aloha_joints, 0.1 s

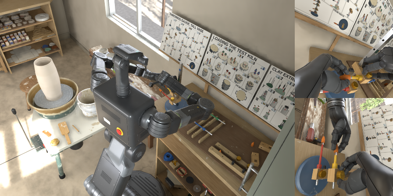R joints 74 11 -80 105 33 -89 35, 468 52 192, 31 -33 -89, 72 69 0, 18, tips 15 30 124, 24 64 125, 6 62 125, -10 43 56, -22 41 51. L joints 74 56 -102 88 1 29 145, 490 141 162, -23 -90 -36, -97 25 0, 8, tips 14 -35 125, 23 -59 125, 6 -57 126, -10 -43 56, -22 -41 51. Torso joints 380. Base. Camera -613 -738 1315, 54 51 -67, 69 -72 0
[1.288, 0.984, -1.772, 1.541, 0.020, 0.515, 2.535, 0.08, 0.014, -0.035, 0.125, 0.023, -0.059, 0.125, 0.006, -0.057, 0.126, -0.010, -0.043, 0.056, -0.022, -0.041, 0.051, 1.294, 0.195, -1.402, 1.826, 0.570, -1.550, 0.605, 0.19, 0.015, 0.030, 0.124, 0.024, 0.064, 0.125, 0.006, 0.062, 0.125, -0.010, 0.043, 0.056, -0.022, 0.041, 0.051, 0.380, 0.000, 0.000, 0.000]

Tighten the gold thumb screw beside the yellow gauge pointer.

[1.287, 0.984, -1.772, 1.543, 0.020, 0.513, 2.535, 0.00, 0.016, -0.044, 0.122, 0.022, -0.055, 0.124, 0.006, -0.052, 0.123, -0.010, -0.043, 0.056, -0.021, -0.041, 0.051, 1.295, 0.194, -1.404, 1.826, 0.572, -1.553, 0.604, 0.03, 0.016, 0.035, 0.123, 0.023, 0.060, 0.124, 0.006, 0.060, 0.124, -0.010, 0.042, 0.056, -0.021, 0.041, 0.051, 0.380, 0.000, 0.000, 0.000]
